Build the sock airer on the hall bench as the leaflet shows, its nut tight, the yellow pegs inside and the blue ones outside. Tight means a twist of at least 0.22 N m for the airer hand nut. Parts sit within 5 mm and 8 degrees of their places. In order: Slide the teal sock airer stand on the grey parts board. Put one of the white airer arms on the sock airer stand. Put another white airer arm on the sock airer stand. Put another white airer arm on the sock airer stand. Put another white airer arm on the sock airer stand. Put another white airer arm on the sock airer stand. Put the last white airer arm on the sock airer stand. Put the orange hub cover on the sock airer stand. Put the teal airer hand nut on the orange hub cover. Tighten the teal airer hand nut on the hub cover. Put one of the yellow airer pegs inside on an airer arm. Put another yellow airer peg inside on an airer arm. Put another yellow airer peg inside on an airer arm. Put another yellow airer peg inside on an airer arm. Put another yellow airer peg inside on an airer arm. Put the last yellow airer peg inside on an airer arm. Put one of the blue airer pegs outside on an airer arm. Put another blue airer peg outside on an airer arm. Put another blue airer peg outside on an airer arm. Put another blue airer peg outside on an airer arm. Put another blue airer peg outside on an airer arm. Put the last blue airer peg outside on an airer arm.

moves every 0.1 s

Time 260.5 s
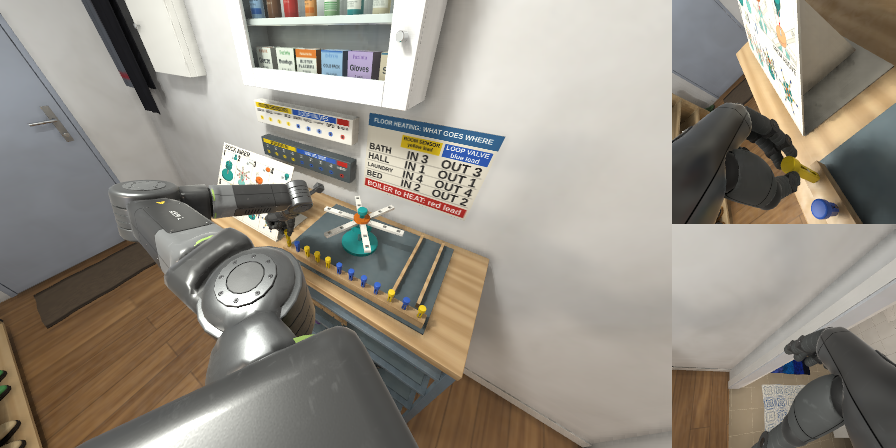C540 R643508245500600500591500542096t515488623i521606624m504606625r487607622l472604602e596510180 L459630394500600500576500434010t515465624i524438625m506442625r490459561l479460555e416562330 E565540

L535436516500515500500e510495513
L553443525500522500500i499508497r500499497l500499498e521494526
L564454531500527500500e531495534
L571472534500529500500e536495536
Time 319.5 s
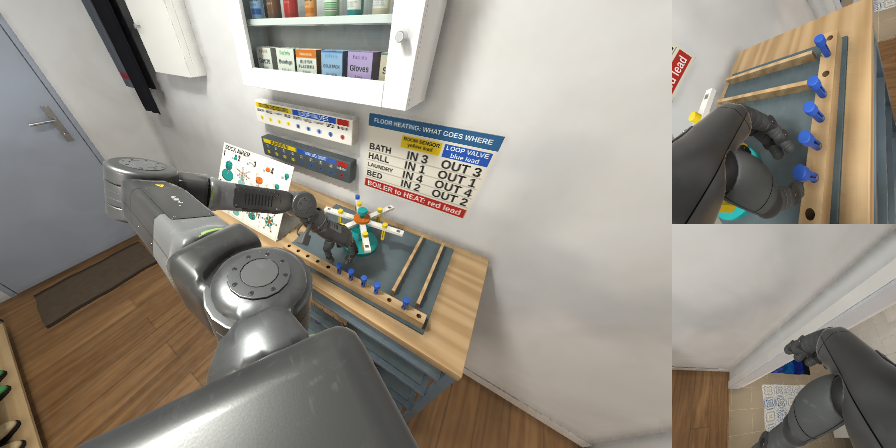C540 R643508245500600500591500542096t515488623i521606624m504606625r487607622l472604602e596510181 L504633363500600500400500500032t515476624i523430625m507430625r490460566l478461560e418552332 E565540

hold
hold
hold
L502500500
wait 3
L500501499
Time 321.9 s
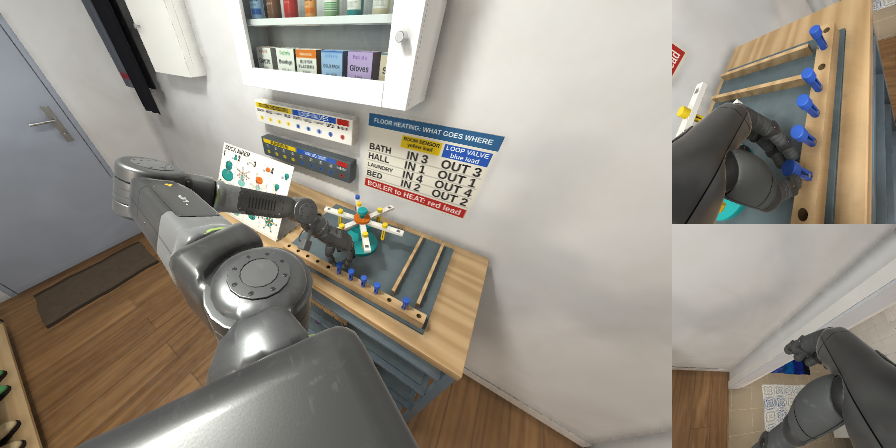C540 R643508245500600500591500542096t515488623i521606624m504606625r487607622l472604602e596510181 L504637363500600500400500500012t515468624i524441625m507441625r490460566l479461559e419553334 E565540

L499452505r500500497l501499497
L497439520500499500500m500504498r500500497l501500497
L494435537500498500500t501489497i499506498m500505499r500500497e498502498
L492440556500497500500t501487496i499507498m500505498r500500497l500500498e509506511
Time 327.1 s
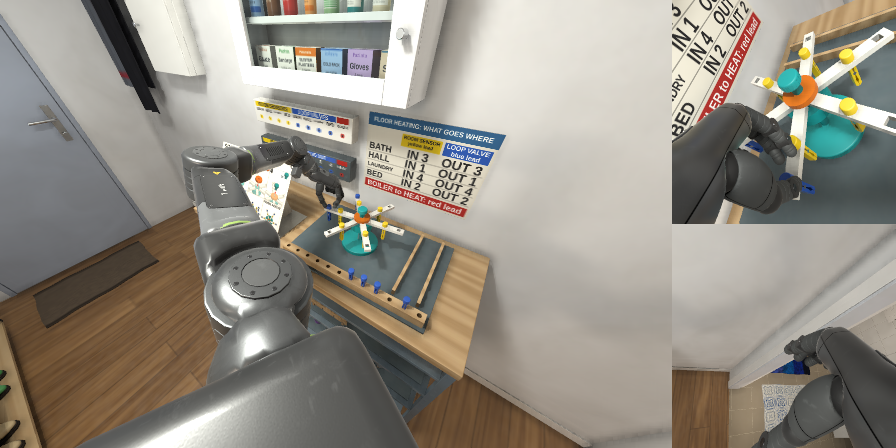C540 R643507245499600500591501542096t515488623i521606624m504606625r487607622l472604602e596509181 L497618412504600497400504502022t515471624i524435625m506435625r490457557l478459552e439555350 E565540

L519483436502527501500t500504500i500496500m500496500r500501504l500501503
L521492428502531501500r500503504l501502504
L522499424501533501500t500503500i500497500m500497500r500502504l501502503
L523505424501534501500e493501495
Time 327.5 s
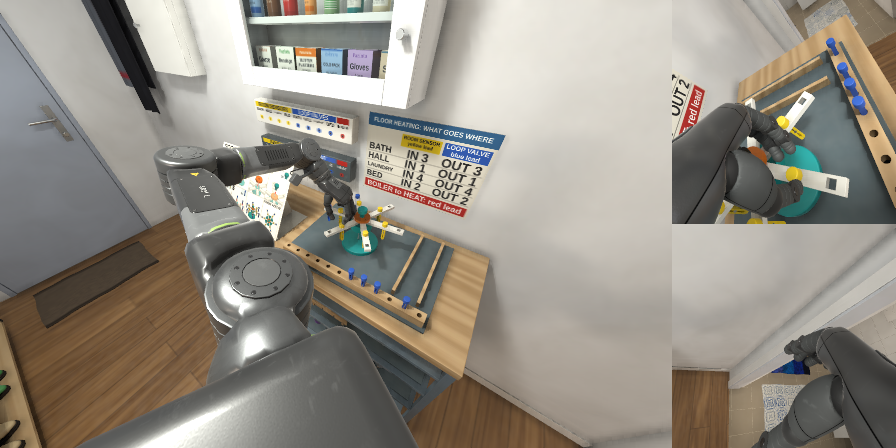C540 R643507245499600500591500542096t515488623i521606624m504606625r487607622l472604602e596509181 L504615386502600500409502541028t515474624i524432625m506432625r490461563l479462557e431553346 E565540

L523518424500533501500t500502500i500498500m500498500l500500502e500502500
L522532428500531501500t500502500m500498500r500500502e507504506
L518541439500526501500
L514539454500520500500r500499501l500500501
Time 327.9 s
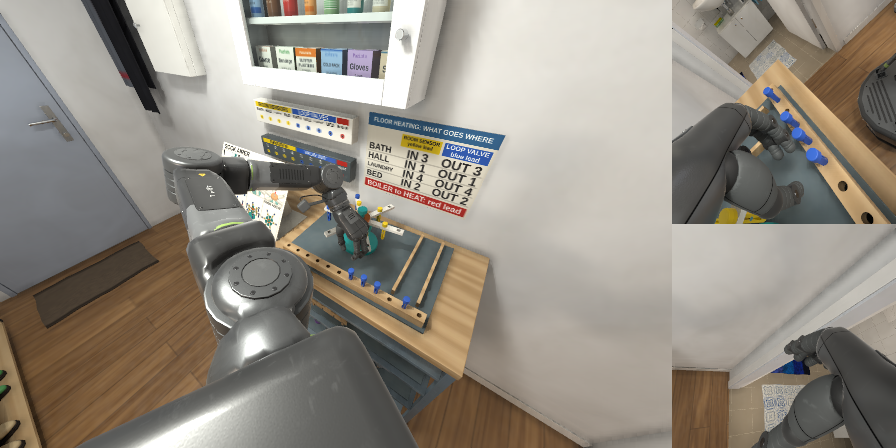C540 R643507245500600500591500542096t515488623i521606624m504606625r487607622l472604602e595509181 L512627361500600500431500572031t515476624i524430625m506430625r490461565l479461558e433554347 E565540

L508526473500512500500r500499501l500500501
L503512488
hold
hold
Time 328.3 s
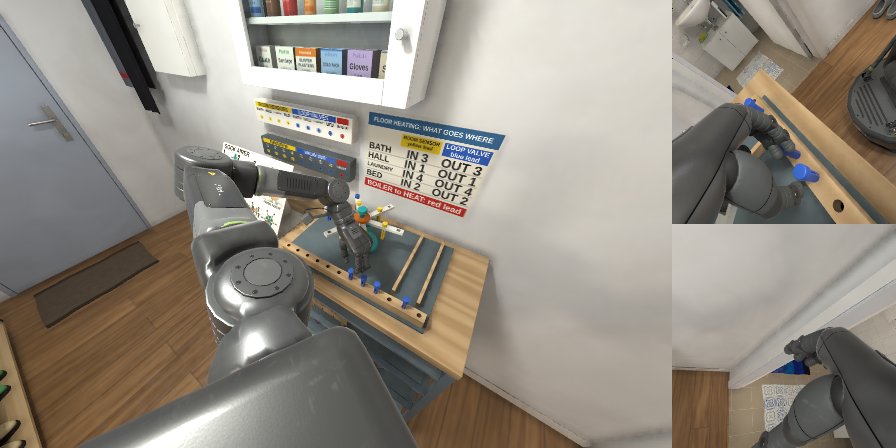C540 R643507245499600500591501542096t515488623i521606624m504606625r487607622l472604602e595509181 L513633356500600500436500577032t515476624i524430625m506430625r490460566l478461559e436554349 E565540

hold
hold
L501499499
L501500499
L500503499
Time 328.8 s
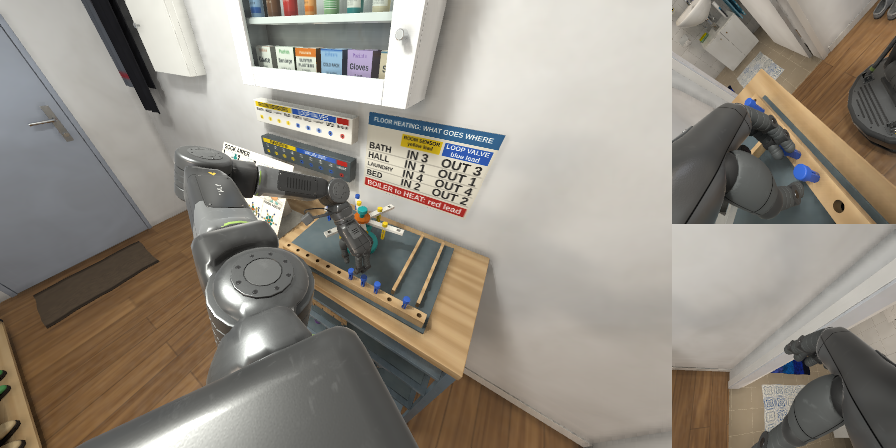C540 R643507245499600500591500542096t515488623i521606624m504606625r487607622l472604602e595509181 L513633356500600500436500577032t515476624i524430625m506430625r490460566l478461559e436554349 E565540

L499507499
L499511498
L500512498
L500510499
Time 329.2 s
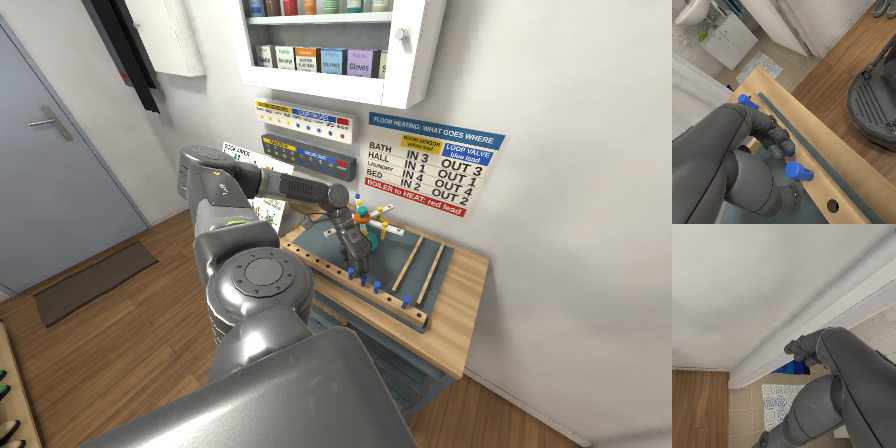C540 R643507245499600500591500542096t515488623i521606624m504606625r487607622l472604602e595509181 L513637356500600500436500577032t515476624i524430625m506430625r490460566l478461559e437555350 E565540

L500506499t500495500i500505500m500505500
hold
Li500505500
Lt500496500i500505500m500504500
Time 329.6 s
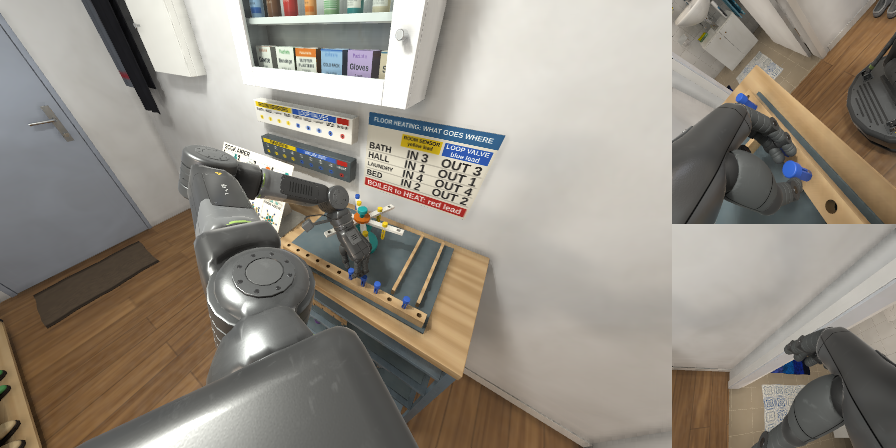C540 R643507245500600500591500542096t515488623i521606624m504606625r487607622l472604602e596509181 L513638356501600500436500577022t515472624i524435625m506435625r490460566l478461559e438555350 E565540

Lt500496500i500505500m500504500
L500501500500500501500t500496500i500505500
Lt500496500i499506500m500503501
Lt500496500i499506500m500503501
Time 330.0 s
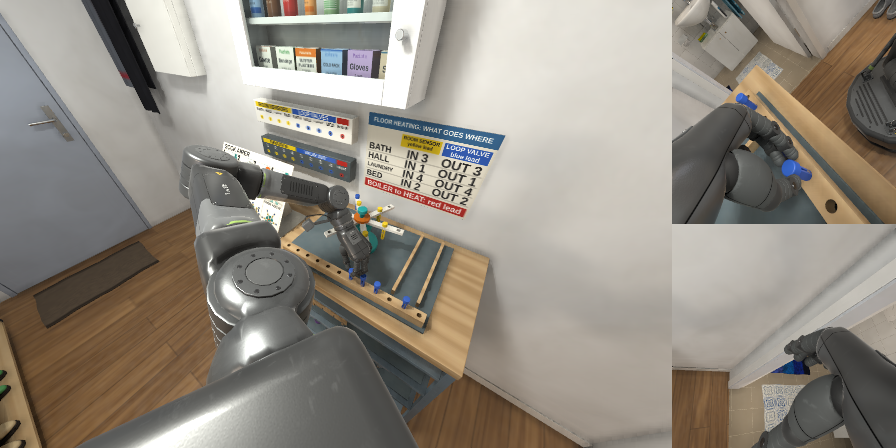C540 R643507245499600500591500542096t515488623i521606624m504606625r487607622l472604602e595509181 L513638357500600500436500577013t515468625i524441626m506439625r490460566l478461559e438555350 E565540

L500498499t500501500i500501500m500504501
L500492499t501494498i500502499m500501499
L500478499t502488497i499504498m500503498r500500497l501499498
L500459500500498500500t502485496i499506498m500503497
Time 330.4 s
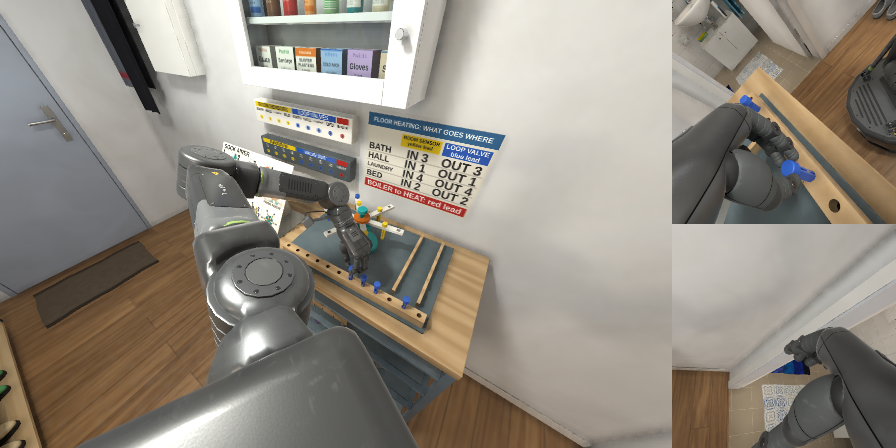C540 R643507245499600500591501542096t515488623i521606624m504606625r487607622l472604602e595509181 L513633356500600500436500577011t515467624i524442626m507440625r490460565l479461558e437554349 E565540

L497444505500493500500t501487496m499505497l501499497
L492437513500485500500i498508497m499507497r500500497l500500498
L486442522500475500500t501487496i498509497l500500498
L481454531500466500500r500500497l500500498e473497476
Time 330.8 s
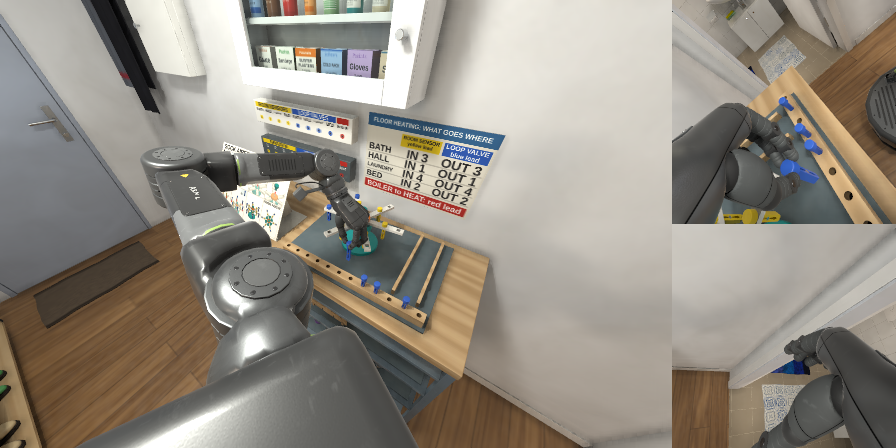C540 R643507245499600500591500542096t515488623i521606624m504606625r487607622l472604602e595509181 L509612363500600500420500560010t515466624i524442625m506440625r490460561l479460556e428552343 E565540

L478471536500460500500r500500497l500499498
L478486539500457500500t501486495l500499498
L478495539500457500500r500499497l500499498
L479498537500458500500
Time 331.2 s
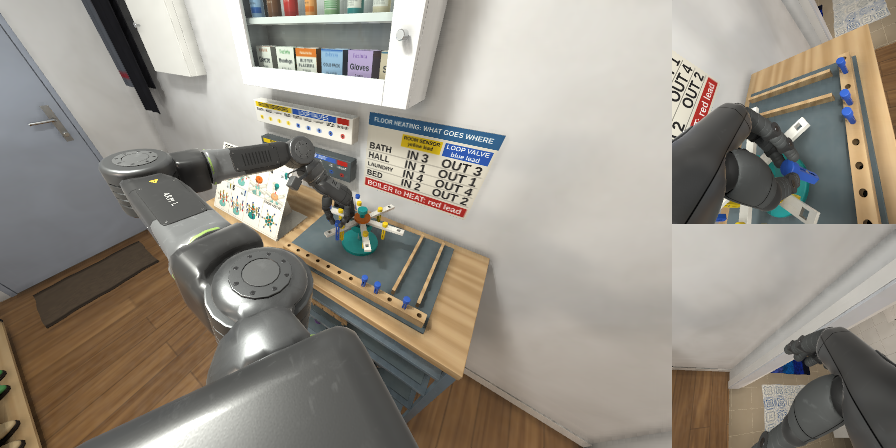C540 R643507245500600500591500542096t515488623i521606624m504606625r487607622l472604602e596510181 L501606378500600500400500509010t514466624i524443626m506440625r490459558l479459553e420550334 E565540

L482499532500464500500t502486496m500507497l500499498
L487500523501474500500r499499499
L493500514501484500500
hold
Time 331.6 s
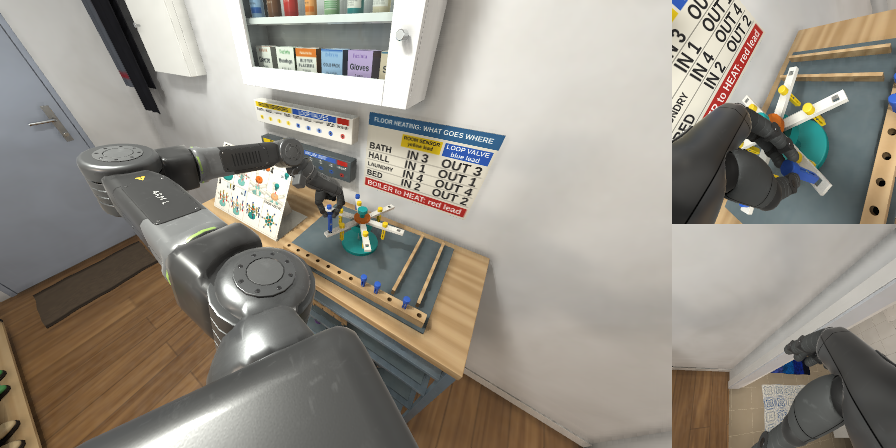C540 R643507245500600500591500542096t515488623i521606624m504606625r487607622l472604602e596510181 L496607386501600500403500476010t515466624i524443625m506440625r490458557l478458551e417546331 E565540

L500499501r500499499
L500499499
hold
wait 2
L501499499500499500500
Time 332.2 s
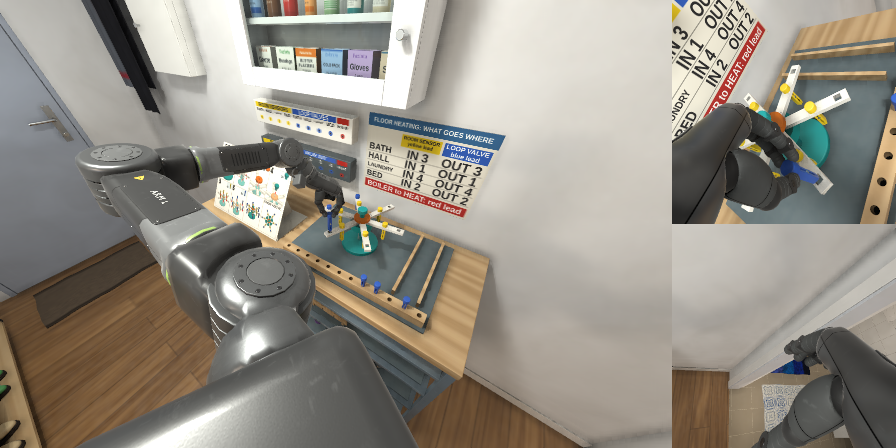C540 R643507245500600500591500542096t515488623i521606624m504606625r487607622l472604602e596510181 L496607386500600500403500476010t515466624i524443625m506440625r490458556l478458551e417546330 E565540

L500501499500497499500
L499502498500496499500
L498504498500497499500
L500504498
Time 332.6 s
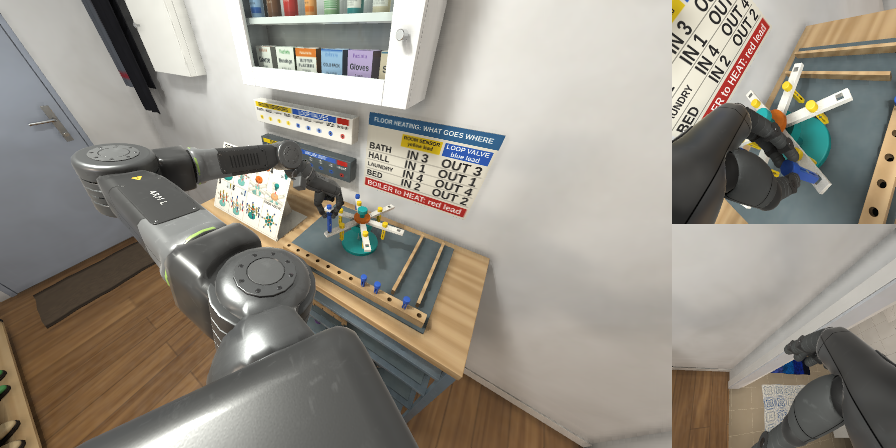C540 R643507245500600500591500542096t515488623i521606624m504606625r487607622l472604602e596510181 L496608386502600500404501472010t515466624i524443625m506440625r490458556l478458551e416546329 E565540

L501504499
L501504499
L501503499
hold
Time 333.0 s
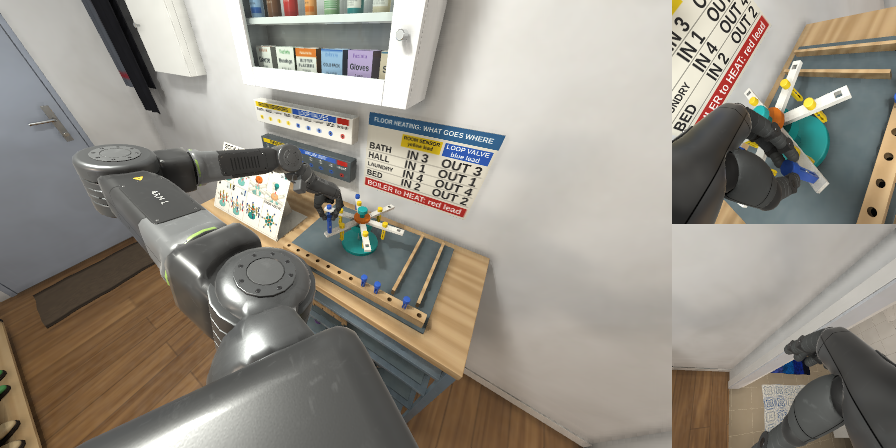C540 R643507245500600500591500542096t515488623i521606624m504606625r487607622l472604602e596510181 L496610386502600500404502472010t515466624i524443625m506440625r490458556l478458551e416546330 E565540

L501500499
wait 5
L501499499
hold
hold
L501502499
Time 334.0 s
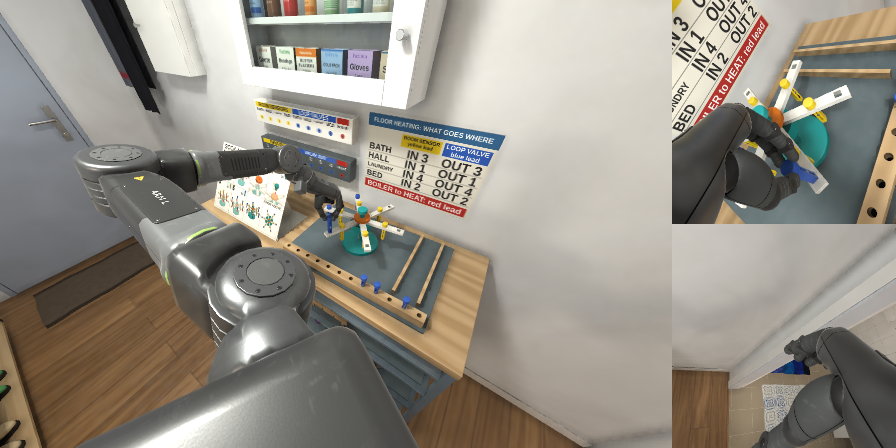C540 R643507245500600500591500542096t515488623i521606624m504606625r487607622l472604602e596510181 L496610386502600500404502472010t515466624i524443625m506440625r490458556l478458551e416546330 E565540

L501506499
L501513499
L500519499
L500524499
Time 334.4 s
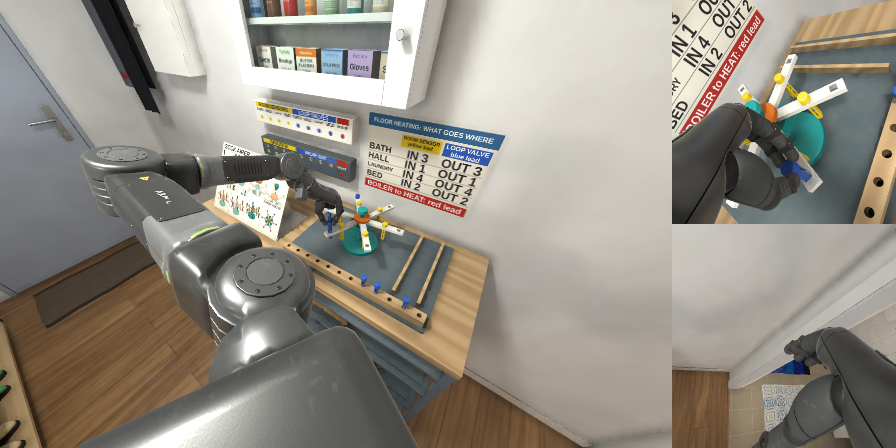C540 R643507245500600500591500542096t515488623i521606624m504606625r487607622l472604602e596510181 L496616386502600500404502472010t515466624i524443625m506440625r490458556l478458551e417547331 E565540

L500524499t501490497i499506498m500506498
L501518500t500496499i500502499m500502499
L501511500t500501500i500499500m500499500
L501504499t500501500i500498500
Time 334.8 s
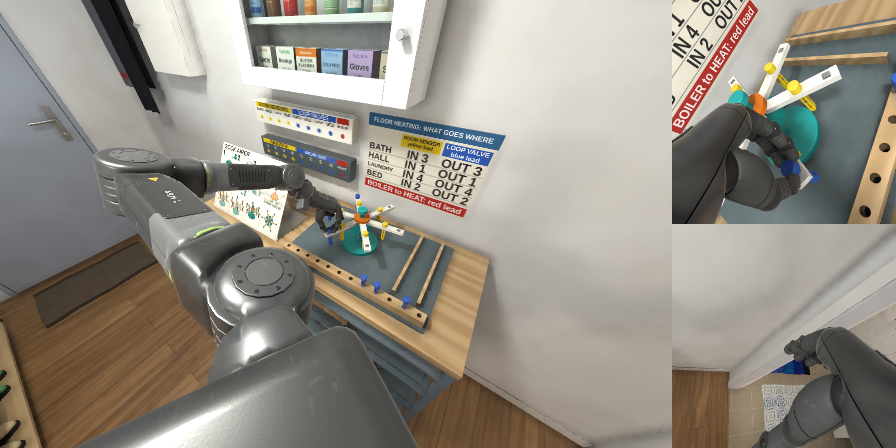C540 R643507245500600500591500542096t515488623i521606624m504606625r487607622l472604602e596510181 L496623386502600500404502472013t514468624i525442626m506439625r490458556l478458551e418549332 E565540

L501500498t500502500i499498500m500498500
L503493495500501500500t500502500i500498500m500497500
L507488489500503500500i500498500
L518489475500509500500t500505500i500492500m500494500r500502502l500501501
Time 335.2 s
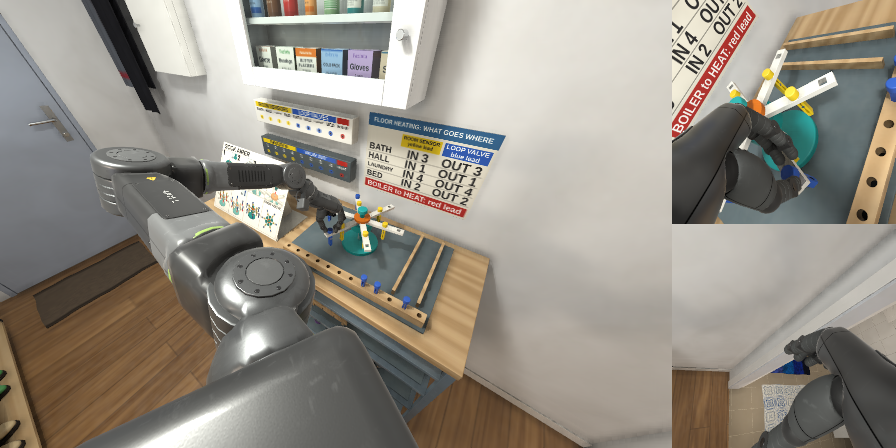C540 R643507245500600500591500542096t515488623i521606624m504606625r487607622l472604602e596510181 L498621384502600500403502474018t514470624i524439626m506436625r490458556l478458551e418548332 E565540

L530493461501514501500t501501500i500496500m500499500r500502506l500500503e502502503
L540498447500520501500t501505500i499493500m500496500l500501504e507502509
L545504441500522501500t501502500i500498500m500499500l501503504
L545518441500522501500t500504500i500496500m500496500r500500502l501502505
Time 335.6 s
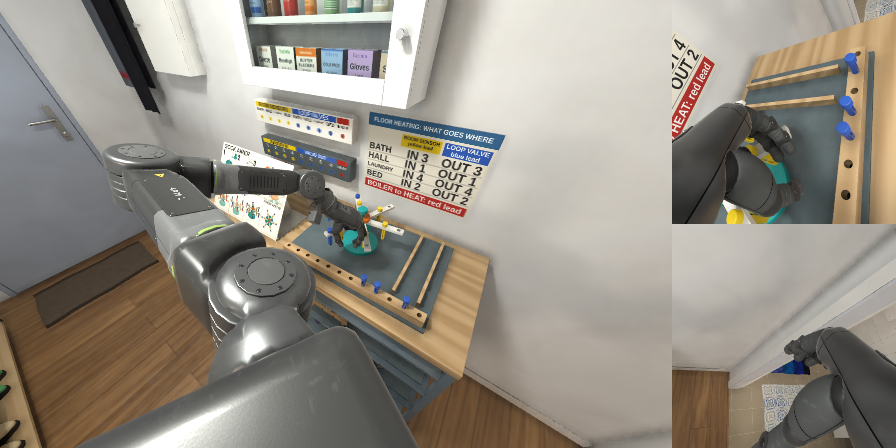C540 R643507245499600500591500542096t515488623i521606624m504606625r487607622l472604602e596509181 L512621364501600500400501500027t515474624i524432626m506432625r490460562l478461556e420548335 E565540

L540530447500520501500t500501500i500499500m500498500r500500502
L529531461500515500500t500502500i500498500m500497500r500500502
L517524475500509500500m500499500r500500502l500500502
L507513488r500500502l500500501
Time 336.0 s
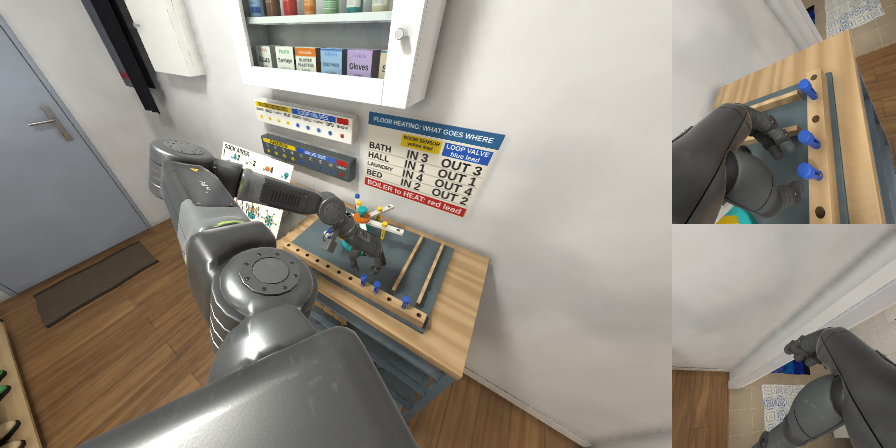C540 R643507245499600500591501542096t515488623i521606624m504606625r487607622l472604602e595509181 L522632351500600500402500518031t515476624i524430626m506430625r490460564l479461559e429550344 E565540

Lt500501500i500499500r500500502
hold
hold
hold
hold
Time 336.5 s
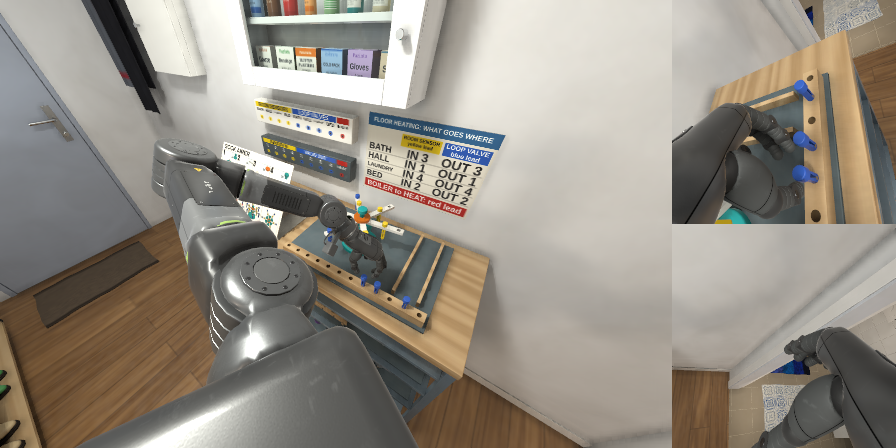C540 R643507245500600500591500542096t515488623i521606624m504606625r487607622l472604602e595509181 L522632350500600500402500518032t515476624i524430626m506430625r490460566l478461560e431550345 E565540

L501502500
L500505500
L500510499
L499512499
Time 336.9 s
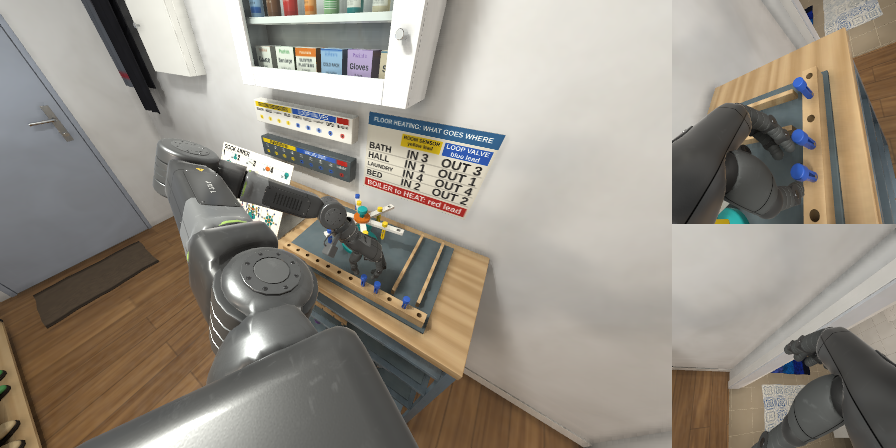C540 R643507245499600500591500542096t515488623i521606624m504606625r487607622l472604602e595509181 L522634350500600500402500518032t515476624i524430626m506430625r490460566l478461560e431550345 E565540

L500511499
L500508499t500497500i500504500m500503500
Lt500495500i500506500m500505500
L500501498t500495500
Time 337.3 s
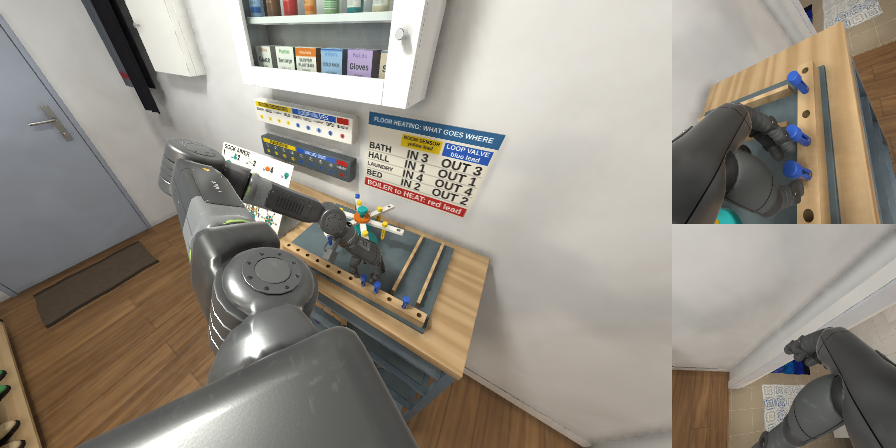C540 R643507245499600500591500542096t515488623i521606624m504606625r487607622l472604602e595509181 L522638350500600500402500518027t515474624i524433626m506432625r490460566l478461560e433551347 E565540

Lt500495500i500506500m500505500
Lt500496500i500506500m500505500
L500499499t500496500i500506500m500505500
Lt500496500i500506500m500505500
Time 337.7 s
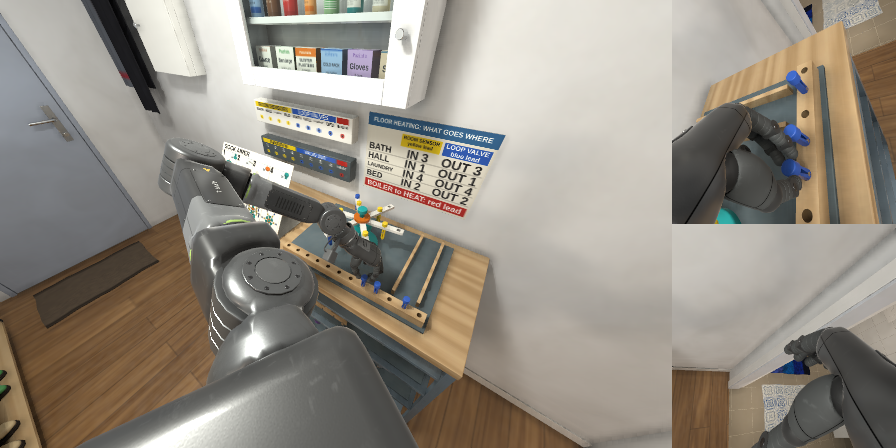C540 R643507245499600500591500542096t515488623i521606624m504606625r487607622l472604602e595509181 L522638350500600500402500518015t515469624i524440626m506438625r490460566l478461560e433551347 E565540

Lt500495500i500506500m500505500
L500498499t500500499i499501499m500505500
L500494499t500497499i499503499m500501500
L500486499500501500500t501491497i499505498m500502498r500500499l500500499
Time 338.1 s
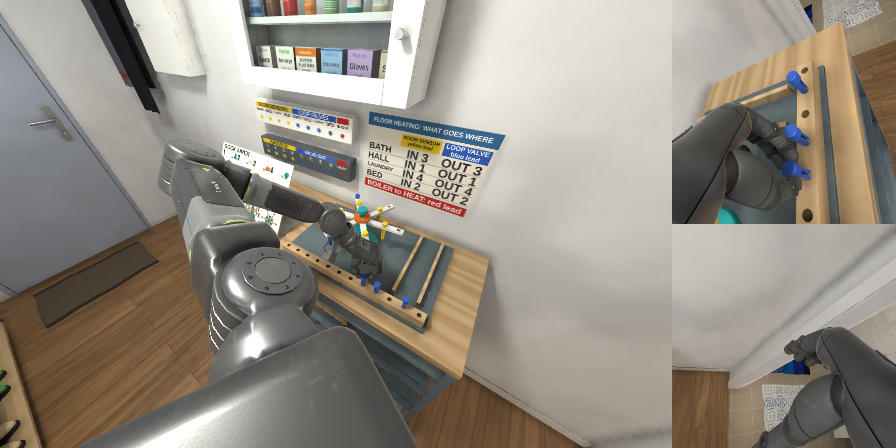C540 R643507245499600500591500542096t515488623i521606624m504606625r487607622l472604602e595509181 L522638350500600500402500518013t515470625i524442626m506442626r490460566l478461560e433550346 E565540

L501469501500503500500t501485496i499508498m500503497r500500497l501500497
L501452504500506500500t501487497i499507498m500504498e487501489
L502440511500515500500r500500497
L503437518500525500500t502488497i498508498m500505498r500500497l501499497
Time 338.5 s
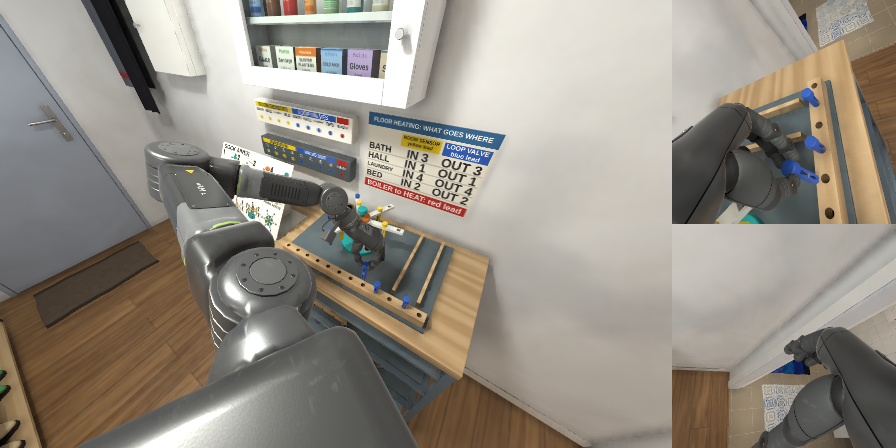C540 R643507245499600500591500542096t515488623i521606624m504606625r487607622l472604602e595509181 L522622352500600500403500526011t514467624i525443626m506441625r490460563l479461557e428550343 E565540

L505445526500535500500t502486496i498508497m500506497
L507458530499540500500t503485496i498509497m499507497r500500497
L508476531499542500500t503485495r500500497l500500498
L507489530499541500500l500500498
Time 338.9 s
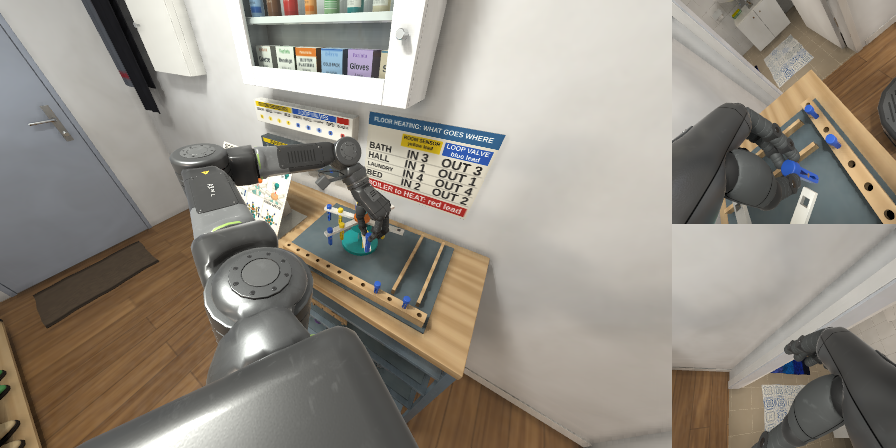C540 R643507245500600500591500542096t515488623i521606624m504606625r487607622l472604602e595509181 L524605363501600500427500568010t515467625i525443626m506442625r490460560l479460554e439554351 E565540

L505499523500533501500r500499497l500500498
L504502516500524501500
L502503508501514501500
L500503503r499499499l500499499
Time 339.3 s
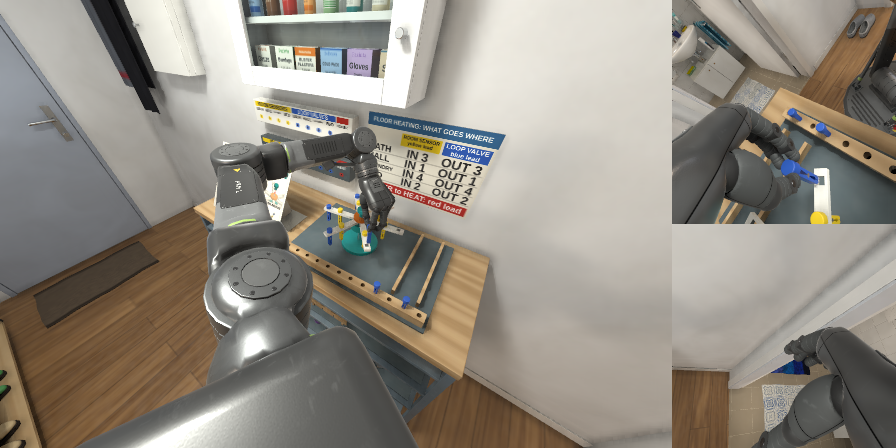C540 R643507245499600500591501542096t515488623i521606624m504606625r487607622l472604602e595509181 L525606370500600499455501589010t515467624i525443626m505442625r490459557l479460552e451556357 E565540

L499502500501502500500
hold
Lr500498499l500499499
hold
hold
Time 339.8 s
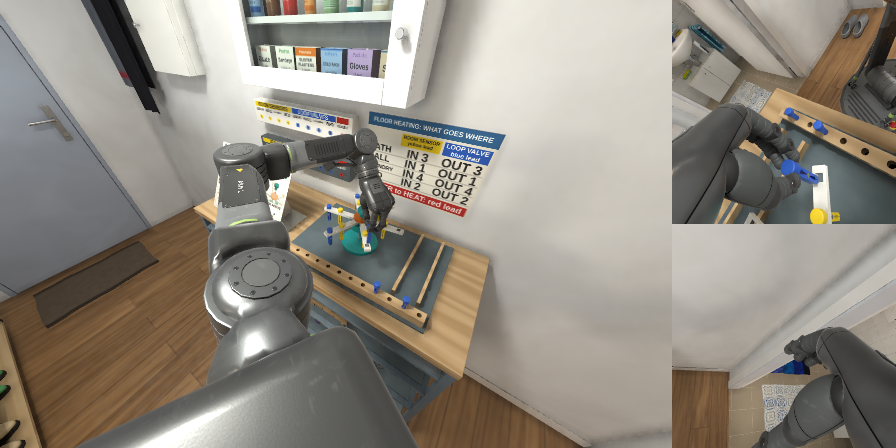C540 R643507245499600500591501542096t515488623i521606624m504606625r487607622l472604602e595509181 L525606371500600500456500590010t515467624i525443626m505442625r490457556l478458551e452556357 E565540

hold
hold
L499498498
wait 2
Li497510496
hold
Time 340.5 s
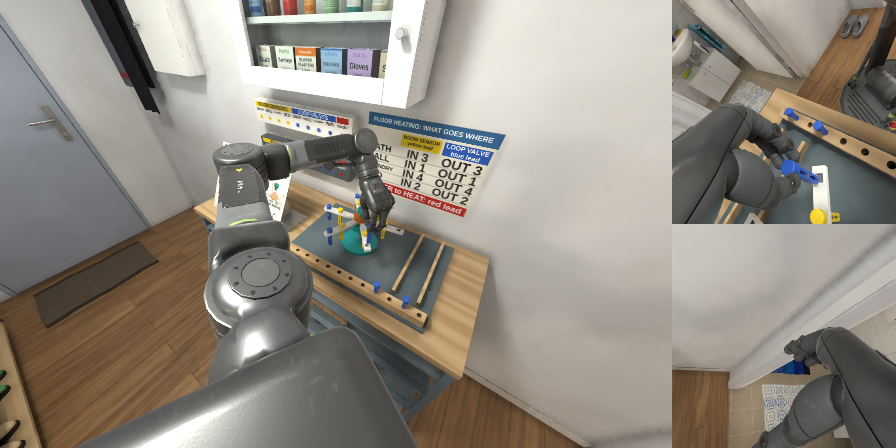C540 R643507245499600500591501542096t515488623i521606624m504606625r487607622l472604602e595509181 L525606371500600500456500590010t515467624i525443626m505442625r490457556l478458551e452556357 E565540

hold
L499499499499500501500
L499499499497499501500
L499500499496498501500
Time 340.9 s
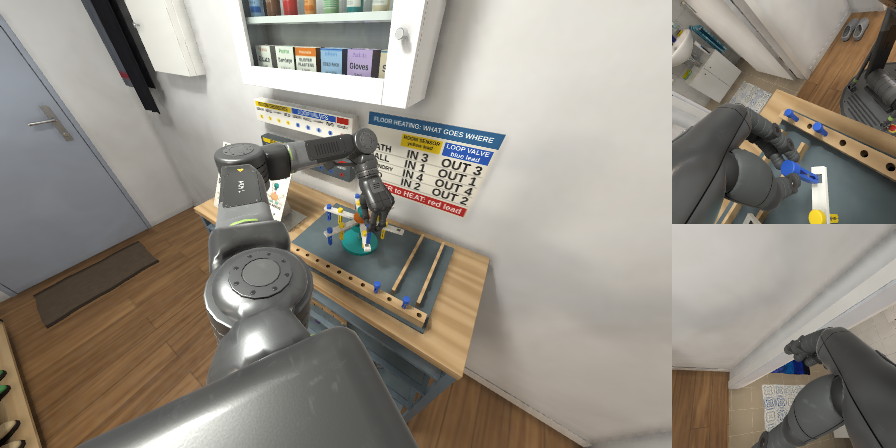C540 R643507245499600500591501542096t515488623i521606624m504606625r487607622l472604602e595509181 L525606371499600498456502590010t515467624i524443626m505442625r490457556l478458551e452556357 E565540

L499501499496498501500
L499503499497499501500
L499504499
L500504499
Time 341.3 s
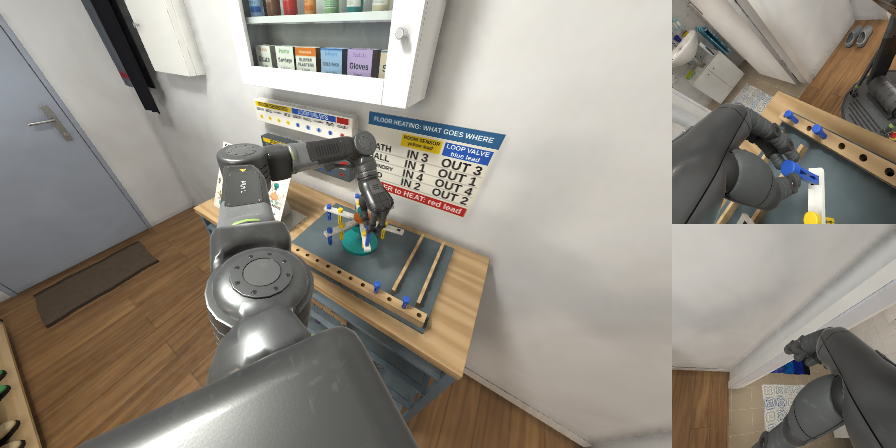C540 R643507245499600500591501542096t515488623i521606624m504606625r487607622l472604602e595509181 L525608371498600494454504589010t515467624i524443626m505442625r490457556l478458551e453557357 E565540

L500504498
L500504498
hold
hold
